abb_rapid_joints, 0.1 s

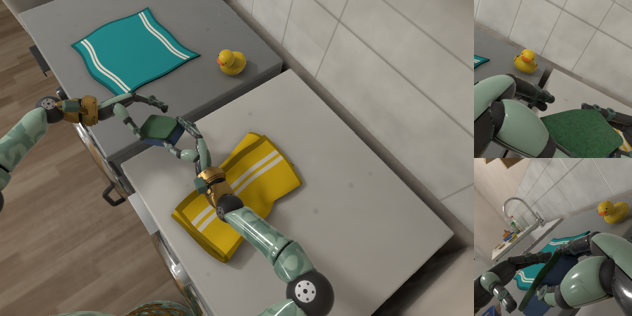R joints 118 45 52 108 -43 20 57, 501 -37 107, 18 98 -9, 98 -18 -1, 50, tips 13 34 104, 19 96 101, 3 98 104. L joints 103 20 67 40 2 -53 2, 544 12 103, -29 -90 -32, -96 29 7, 80, tips 13 7 104, 18 -86 105, 3 -85 105. Torso joints 530. Camera 191 -200 710, 44 2 -90, 15 -99 6
T_ROB_R: MoveAbsJ [118.0,45.5,52.0,107.7,-43.3,20.3,56.8], vmax, fine, tool0;
T_ROB_R: g_MoveTo 50.3;
T_ROB_R: Set_thumb [12.9,34.2,104.0];
T_ROB_R: Set_index [18.5,95.6,101.5];
T_ROB_R: Set_middle [3.0,98.4,104.2];
T_ROB_L: MoveAbsJ [102.5,20.1,67.4,39.8,1.9,-53.2,1.5], vmax, fine, tool0;
T_ROB_L: g_MoveTo 80.3;
T_ROB_L: Set_thumb [12.6,7.4,104.1];
T_ROB_L: Set_index [17.8,-85.6,105.4];
T_ROB_L: Set_middle [3.0,-85.5,105.0];
Set_torso [529.7];

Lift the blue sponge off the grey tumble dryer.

T_ROB_R: MoveAbsJ [118.0,45.5,52.1,107.8,-43.4,20.3,56.8], vmax, fine, tool0;
T_ROB_R: g_MoveTo 35.4;
T_ROB_R: Set_thumb [13.5,37.7,102.8];
T_ROB_R: Set_index [18.1,93.9,102.4];
T_ROB_R: Set_middle [3.3,97.7,104.2];
T_ROB_L: MoveAbsJ [101.5,21.2,67.6,44.5,2.1,-49.0,-0.1], vmax, fine, tool0;
T_ROB_L: g_MoveTo 80.6;
T_ROB_L: Set_thumb [12.6,7.6,104.7];
T_ROB_L: Set_index [17.7,-86.5,105.7];
